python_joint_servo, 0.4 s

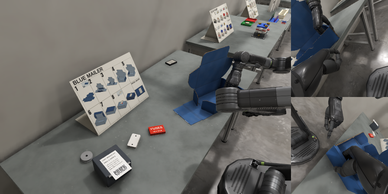R joints 42 37 -44 105 78 -86 -49, 393 -123 810, 1 -9 -100, -14 99 -9, 5, tips 18 32 125, 19 55 123, 4 48 115, -10 40 109, -28 63 110. L joints 78 21 -131 139 1 -81 105, 242 16 768, 7 -6 -100, -82 56 -9, 0, tips 32 -78 95, 29 -110 121, 5 -40 64, -9 -38 59, -22 -38 55. Torso joints 268. Base. Camera 198 1049 1550, 48 -64 -60, -79 -61 1
right.servo_j([0.726, 0.638, -0.767, 1.836, 1.353, -1.500, -0.854])
right.gripper.move(0.005)
right.move_thumb(0.018, 0.032, 0.125)
right.move_index(0.019, 0.055, 0.123)
right.move_middle(0.004, 0.048, 0.115)
right.move_ring(-0.010, 0.040, 0.109)
right.move_little(-0.028, 0.063, 0.110)
left.servo_j([1.363, 0.374, -2.286, 2.422, 0.017, -1.413, 1.838])
left.gripper.move(0.000)
left.move_thumb(0.032, -0.078, 0.095)
left.move_index(0.029, -0.110, 0.121)
left.move_middle(0.005, -0.040, 0.064)
left.move_ring(-0.009, -0.038, 0.059)
left.move_little(-0.022, -0.038, 0.055)
torso.move(0.268)
base.move(0.000, 0.000, 0.000)

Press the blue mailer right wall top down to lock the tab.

right.servo_j([0.770, 0.609, -0.787, 1.749, 1.401, -1.546, -0.999])
right.gripper.move(0.000)
right.move_thumb(0.017, 0.040, 0.123)
right.move_index(0.020, 0.052, 0.122)
right.move_middle(0.005, 0.045, 0.113)
right.move_ring(-0.010, 0.039, 0.108)
right.move_little(-0.027, 0.063, 0.110)
left.servo_j([1.115, 0.633, -2.303, 2.345, -0.380, -1.293, 1.741])
left.move_index(0.029, -0.109, 0.122)
left.move_middle(0.005, -0.040, 0.063)
left.move_ring(-0.010, -0.038, 0.058)
left.move_little(-0.022, -0.037, 0.055)
torso.move(0.269)
